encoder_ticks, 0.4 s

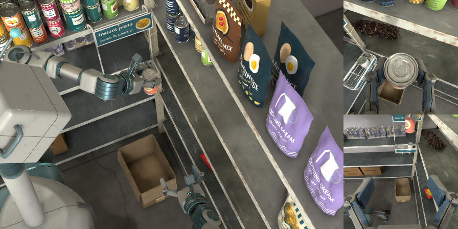R joints 126 34 -133 118 -137 -21 51, 430 47 996, 0 94 -35, 100 0 1, 96. L joints 103 86 -92 136 -139 77 77, 490 417 1002, 76 30 -58, 37 -93 1, 52. Torso joints 278. Base. Camera 211 -530 2419, 17 47 -86, 92 -39 -3
3482,2434,534,3388,492,1806,2623,96,3223,3027,998,3596,471,2924,2922,52,278,0,0,2048

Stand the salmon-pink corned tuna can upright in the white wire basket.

3482,2434,534,3387,491,1805,2623,96,3115,3085,932,3594,314,2949,3081,43,278,0,0,2048
